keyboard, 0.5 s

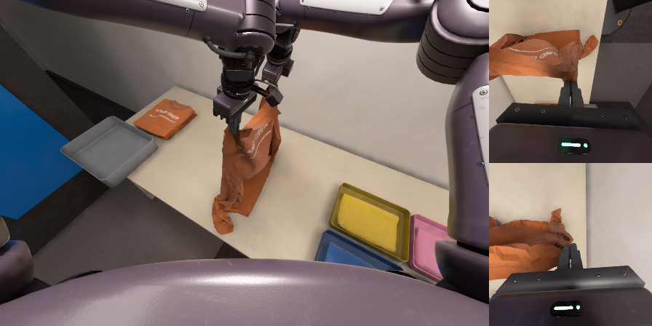R 100 344 568, 6 92 40, 45 -38 81, 2. L -30 343 354, -11 99 7, -58 -1 -81, 2. Base. Head 0 55. Camera 840, 0 82 57, 100 0 0

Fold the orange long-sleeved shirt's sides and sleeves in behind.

R> d6 r1 s2 x2 L> d6 r1 s2 x1 B 0 -1 -0.2
